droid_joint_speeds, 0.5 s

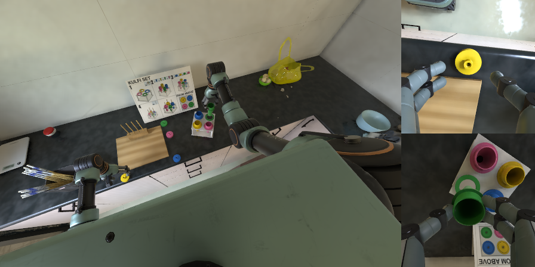R joints 36 3 67 4 -103 -95, 598 -260 204, 0 2 -100, -8 100 2, 33, tips 0 -26 145, 12 25 147, -12 24 146. L joints -2 19 92 19 -90 -85, 406 350 68, 0 0 -100, -8 100 0, 60, tips 0 39 145, 12 -38 146, -12 -38 146. Torso joints 939. Base. Head -20 61. Camera 115 -21 832, 45 -16 -88, -33 -94 0

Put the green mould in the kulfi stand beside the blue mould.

[-0.01, 0.00, -0.06, 0.00, 0.07, 0.00, 0.85, 0.000, 0.000, 0.000, 0.000, 0.000, 0.000, 0.000, 0.000, 0.000, 0.00, -0.01, -0.08, 0.01, 0.08, -0.01, 0.52, 0.000, 0.000, 0.000, 0.000, 0.000, 0.000, 0.000, 0.000, 0.000, 0.000, 0.000, 0.000, 0.000, 0.00, 0.00]
